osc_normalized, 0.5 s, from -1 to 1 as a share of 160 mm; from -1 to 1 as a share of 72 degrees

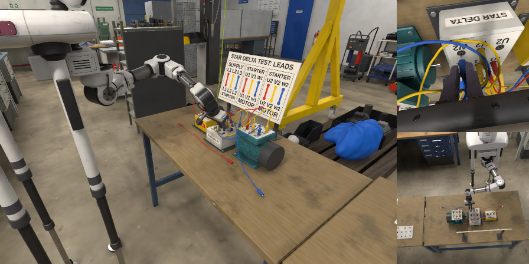R 732 -223 125, 56 8 -82, -13 99 1, 12. Base. Camera 96 -963 610, 49 74 -47, 83 -55 -1

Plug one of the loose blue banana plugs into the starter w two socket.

[-0.002, 0.002, -0.075, 0.000, 0.000, 0.000, 1.00, 0.000, 0.000, 0.000]
